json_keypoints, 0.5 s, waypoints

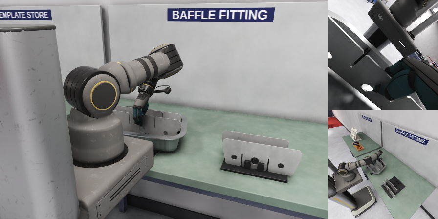R 430 91 79, -12 4 -99, -99 5 12, 0, tips 14 33 104, 21 42 105, 7 44 105. Base. Camera -422 -402 483, 86 39 -34, 41 -91 0
{"arm": {"points": [444.8, 86.9, 198.1, 440.1, 91.0, 77.9, 420.3, 91.9, 80.4], "thumb": [13.5, 33.2, 103.7], "index": [20.7, 42.0, 105.2], "middle": [6.7, 43.6, 104.6]}, "base": [0.0, 0.0, 0.000]}

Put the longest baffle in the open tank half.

{"arm": {"points": [442.4, 87.2, 190.8, 439.6, 91.4, 70.5, 419.5, 92.4, 72.7], "thumb": [13.5, 32.1, 103.7], "index": [20.3, 43.7, 105.4], "middle": [7.4, 44.5, 104.5]}, "base": [0.0, 0.2, 0.000]}
